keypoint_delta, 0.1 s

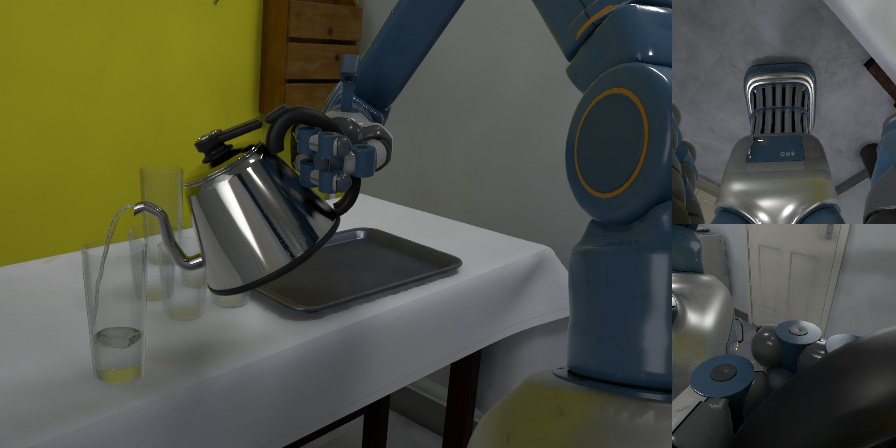R 4 140 673, -12 10 -99, -99 0 12, 0, tips 0 8 94, 17 -7 102, -18 -8 103. L -239 26 374, 0 100 0, 0 0 100, 115, tips 0 72 116, 15 -71 117, -15 -71 117. Camera 387, 1 28 96, 100 -5 0

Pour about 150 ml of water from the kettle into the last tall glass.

R501496500499504499499502499t500508488i495491490m507491488 L501500499499499501499499501
